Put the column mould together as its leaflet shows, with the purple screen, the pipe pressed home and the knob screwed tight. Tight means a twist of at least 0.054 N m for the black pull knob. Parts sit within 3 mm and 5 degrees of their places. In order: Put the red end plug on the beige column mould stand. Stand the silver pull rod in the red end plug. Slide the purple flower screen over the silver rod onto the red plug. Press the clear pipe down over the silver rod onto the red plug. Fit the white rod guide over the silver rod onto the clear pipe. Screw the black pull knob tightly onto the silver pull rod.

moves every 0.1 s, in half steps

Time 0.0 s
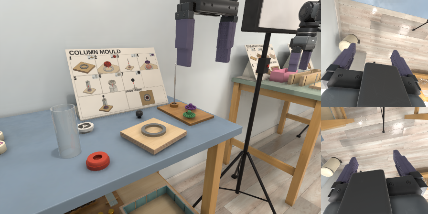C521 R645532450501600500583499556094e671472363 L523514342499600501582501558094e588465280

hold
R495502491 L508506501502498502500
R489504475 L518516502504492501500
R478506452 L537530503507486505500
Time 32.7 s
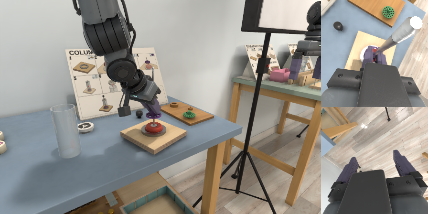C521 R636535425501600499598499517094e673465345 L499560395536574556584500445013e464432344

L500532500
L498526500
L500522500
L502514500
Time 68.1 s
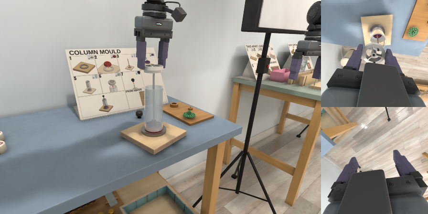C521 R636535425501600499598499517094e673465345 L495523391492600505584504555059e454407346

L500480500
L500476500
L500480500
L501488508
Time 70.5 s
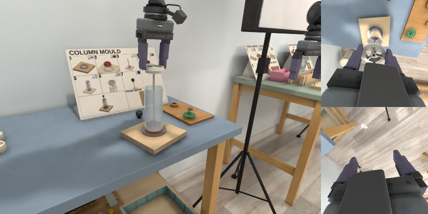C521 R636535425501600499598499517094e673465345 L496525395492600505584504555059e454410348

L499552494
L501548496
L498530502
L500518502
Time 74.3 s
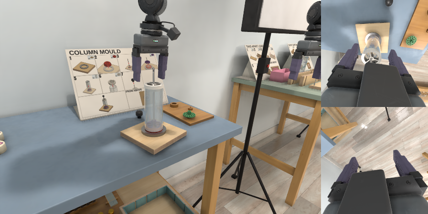C521 R636535425501600499598499517094e673465345 L492535402493600504582503557081e457419352

L470562578498490496500
L471570576498490496500
L473576570498490496500
L476578564498490498500
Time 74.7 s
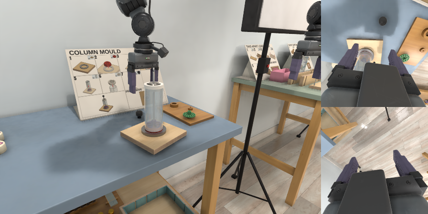C521 R636535425501600499598499517094e673465345 L486550419497600502578502563081e464433363

L477580557498492498500e548554562
L478578553500492496500e553548566
L479560543500494498500
L485540526
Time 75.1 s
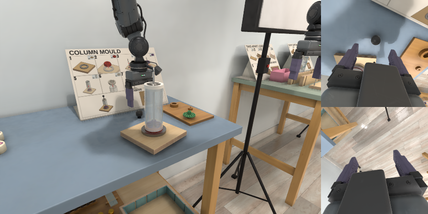C521 R636535425501600500598499517094e673465345 L481567430499600500574501567081e475444376

L492520513
hold
L498500500
hold
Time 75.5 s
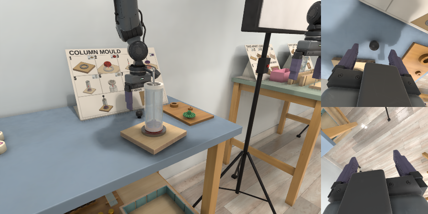C521 R636535425501600499598499517094e673465345 L480569432499600500574501567081e478445379

L500502500
L500510498500498500500
L500520498
L500528500
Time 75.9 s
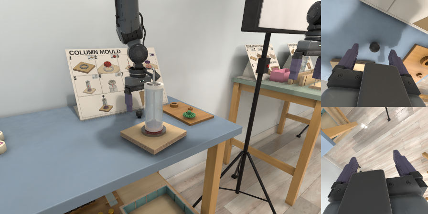C521 R636535425501600499598499517094e673465345 L480572432499600500573501568081e479446380

L502532500
L502528500
L500522500
L498512502
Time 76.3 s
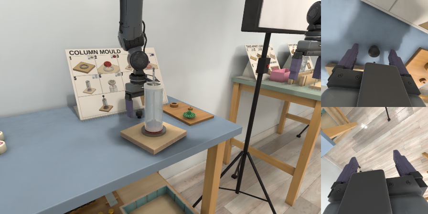C521 R636535425501600499598499517094e673465345 L480578432499600500573501568081e485450383

hold
L500500500
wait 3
L500500500500500500460
L500500500500500500460
L500500500500500500460
hold
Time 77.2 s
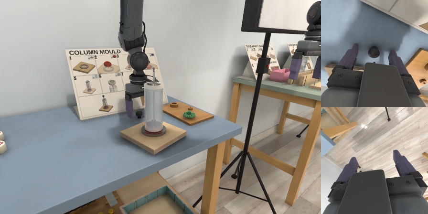C521 R636535425501600499598499517094e673465345 L480578432499600500573501568081e485450383

hold
L500500500500500500460
L500500500500500500462
hold
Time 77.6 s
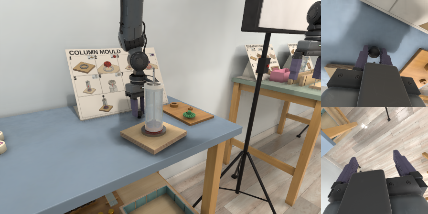C521 R636535425501600499598499517094e673465345 L480578432499600500573501568033e485450383

hold
hold
L500490498
L500472498
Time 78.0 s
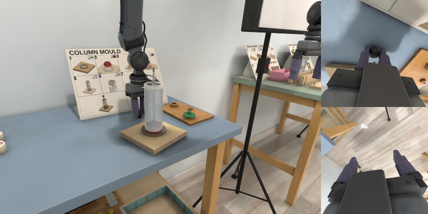C521 R637535425501600499598499517094e673465345 L481577432499600500573501568028e484450382

L501450490
L505426477500502500500
L510410465e430444440
L513402456e434436442
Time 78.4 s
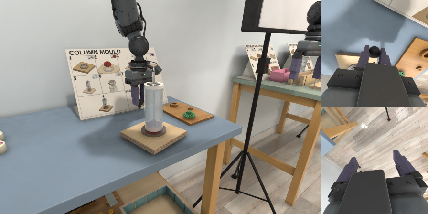C521 R636535425501600499598499517094e672465345 L481565428498600500574501567028e472441372

L516402452500502498500e443436445
L516404450
L520404447
L522404449
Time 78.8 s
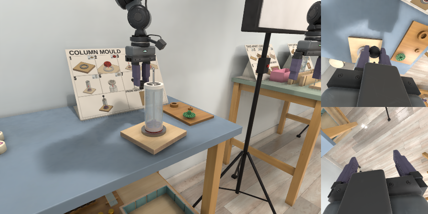C521 R636535425501600499598499517094e672465345 L485540416498600501575501567028e460426360

L526408446498502498500
L527412440
L528424434
L530442434500502500500
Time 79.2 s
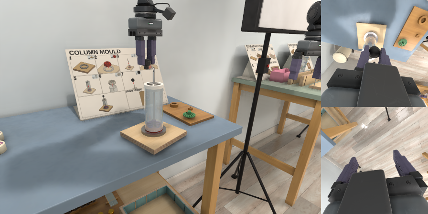C521 R636535425501600499598499517094e672465345 L491521403498600500575501566028e454411351

L531466442
L527492454
L519504471
L509504489
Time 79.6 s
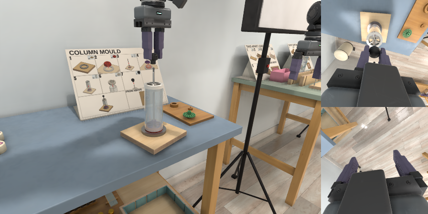C521 R636535425501600499598499517094e672465345 L496517394498600501576501565028e453405347

hold
hold
L500500500
L500502500
L500504500
